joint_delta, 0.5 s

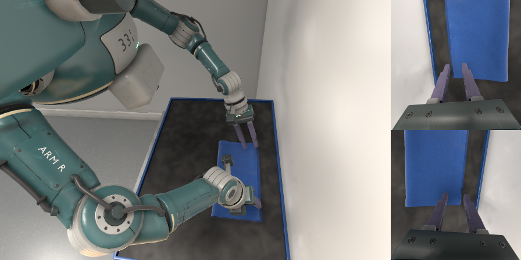R joints 48 30 -89 73 -129 38 -38, 395 -105 1009, 33 27 -91, 94 1 34, 36. L joints 42 30 -78 74 -132 43 -42, 397 112 1010, 33 -25 -91, -94 -1 -34, 27. Torso joints 858. Camera 351 -387 1620, -18 66 -73, 98 16 -10

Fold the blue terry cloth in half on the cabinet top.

R565626529737508627561534 L548621531735518632567544
